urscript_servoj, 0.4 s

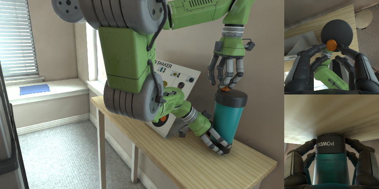R joints -29 11 -8 73 104 76 158, 551 -147 28, 61 -50 -62, 64 77 0, 69, tips 18 -45 147, 18 41 146, -18 40 147, -18 -43 146. L joints -36 24 51 31 131 133 -124, 523 -123 255, 0 0 -100, -36 -93 0, 26, tips 18 20 146, 18 -22 147, -18 -18 146, -18 18 146. Torso joints 839. Base. Camera -41 -446 420, 55 76 -35, 82 -57 5
servoj([-0.5107, 0.1869, -0.1390, 1.2747, 1.8172, 1.3300, 2.7492]) # right
rq_move(115) # right
set_thumb([0.018, -0.045, 0.147]) # right
set_index([0.018, 0.041, 0.146]) # right
set_middle([-0.018, 0.040, 0.147]) # right
set_ring([-0.018, -0.043, 0.146]) # right
servoj([-0.6290, 0.4192, 0.8838, 0.5354, 2.2816, 2.3230, -2.1648]) # left
rq_move(203) # left
set_thumb([0.018, 0.020, 0.146]) # left
set_index([0.018, -0.022, 0.147]) # left
set_middle([-0.018, -0.018, 0.146]) # left
set_ring([-0.018, 0.018, 0.146]) # left
set_torso([0.839])
set_base([0.000, 0.000, 0.0000])

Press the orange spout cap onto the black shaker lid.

servoj([-0.5111, 0.1894, -0.1401, 1.2709, 1.8135, 1.3295, 2.7524]) # right
rq_move(145) # right
set_thumb([0.018, -0.032, 0.146]) # right
set_index([0.018, 0.017, 0.142]) # right
set_middle([-0.018, 0.017, 0.143]) # right
set_ring([-0.018, -0.016, 0.142]) # right
servoj([-0.6278, 0.4223, 0.9045, 0.5236, 2.2651, 2.3465, -2.1817]) # left
rq_move(214) # left
set_thumb([0.018, 0.018, 0.147]) # left
set_index([0.018, -0.018, 0.147]) # left
set_middle([-0.018, -0.018, 0.147]) # left
